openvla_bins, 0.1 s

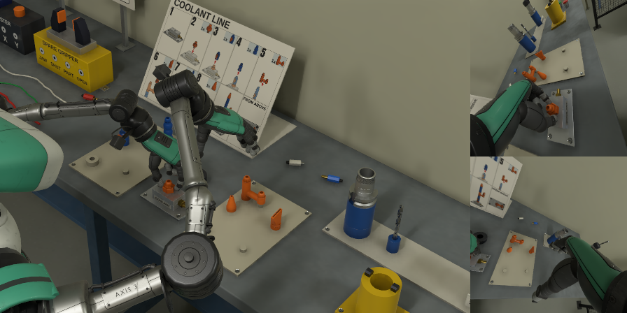R -28 -8 1580, -3 79 62, 86 -29 41, 96, tips 15 -12 123, 21 106 124, 4 106 125, -13 107 122, -28 104 102. L -155 65 1843, -3 79 62, -98 -16 16, 13, tips 14 -27 125, 15 -66 126, 7 -43 70, -10 -40 64, -22 -40 57. Camera 1249, 3 -79 -62

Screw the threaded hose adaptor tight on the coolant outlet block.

128 128 128 128 128 128 255 128 128 128 128 128 128 128 128 128 128 128 128 128 128 128 128 128 128 128 128 128 0 127 127 128 129 129 128 128 128 128 128 128 128 128 128 128
